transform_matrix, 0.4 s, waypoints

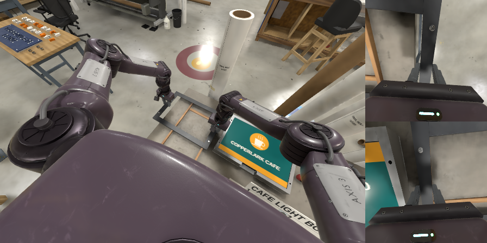R 508 41 913, 0 0 -100, 2 100 0, 32. L 517 416 913, 0 0 -100, 2 100 0, 32. Base. Head 32 60. Camera 115 39 1607, 42 26 -87, 52 -85 0
right matrix: -1.000 0.021 0.000 0.508 0.021 1.000 0.002 0.041 0.000 0.002 -1.000 0.913; gripper: 0.032
left matrix: -1.000 0.021 0.001 0.517 0.021 1.000 0.002 0.416 -0.001 0.002 -1.000 0.913; gripper: 0.032
base: 0.000 0.000 0.000
head: 0.550 1.049

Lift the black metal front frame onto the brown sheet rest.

right matrix: -1.000 0.016 0.000 0.506 0.016 1.000 0.001 0.038 0.000 0.001 -1.000 0.913; gripper: 0.000
left matrix: -1.000 0.016 0.002 0.516 0.016 1.000 0.003 0.413 -0.002 0.003 -1.000 0.913; gripper: 0.000
head: 0.548 1.049
